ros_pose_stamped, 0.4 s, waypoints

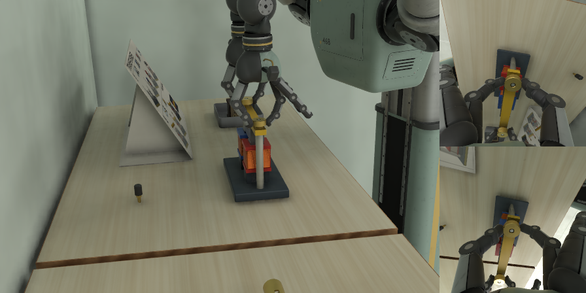R 382 -9 179, -2 -1 -100, -100 -2 2, 26, tips 0 -24 145, 23 102 130, 0 19 146, -23 102 130. L 428 159 179, -1 -1 -100, 99 -17 0, 24, tips 0 22 145, 23 -99 132, 0 -19 146, -23 -98 132. Base. Camera 880 1139 517, -33 -88 -34, -93 36 -5
right_pose: {position: {x: 0.3819, y: -0.0087, z: 0.1793}, orientation: {x: 0.714, y: -0.700, z: -0.003, w: 0.008}}
right_gripper: {position: 0.0255}
right_thumb: {thumb_x: 0.0000, thumb_y: -0.0242, thumb_z: 0.1450}
right_index: {index_x: 0.0230, index_y: 0.1021, index_z: 0.1297}
right_middle: {middle_x: 0.0000, middle_y: 0.0190, middle_z: 0.1459}
right_ring: {ring_x: -0.0230, ring_y: 0.1020, ring_z: 0.1297}
left_pose: {position: {x: 0.4280, y: 0.1593, z: 0.1789}, orientation: {x: 0.765, y: 0.644, z: -0.005, w: 0.001}}
left_gripper: {position: 0.0241}
left_thumb: {thumb_x: 0.0000, thumb_y: 0.0224, thumb_z: 0.1448}
left_index: {index_x: 0.0230, index_y: -0.0993, index_z: 0.1321}
left_middle: {middle_x: 0.0000, middle_y: -0.0194, middle_z: 0.1459}
left_ring: {ring_x: -0.0230, ring_y: -0.0985, ring_z: 0.1322}
base: {forward: 0.0000, left: 0.0000, turn_left: 0.000}

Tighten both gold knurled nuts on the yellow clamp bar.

right_pose: {position: {x: 0.3820, y: -0.0087, z: 0.1795}, orientation: {x: 0.373, y: -0.928, z: -0.001, w: 0.008}}
right_gripper: {position: 0.0083}
right_thumb: {thumb_x: 0.0000, thumb_y: -0.0070, thumb_z: 0.1391}
right_index: {index_x: 0.0230, index_y: 0.0911, index_z: 0.1382}
right_middle: {middle_x: 0.0000, middle_y: -0.0024, middle_z: 0.1373}
right_ring: {ring_x: -0.0230, ring_y: 0.0916, ring_z: 0.1383}
left_pose: {position: {x: 0.4284, y: 0.1591, z: 0.1787}, orientation: {x: 0.959, y: 0.283, z: -0.005, w: 0.004}}
left_gripper: {position: 0.0091}
left_thumb: {thumb_x: 0.0000, thumb_y: 0.0062, thumb_z: 0.1391}
left_index: {index_x: 0.0230, index_y: -0.0888, index_z: 0.1399}
left_middle: {middle_x: 0.0000, middle_y: 0.0028, middle_z: 0.1368}
left_ring: {ring_x: -0.0230, ring_y: -0.0883, ring_z: 0.1394}
base: {forward: -0.0001, left: 0.0001, turn_left: 0.000}
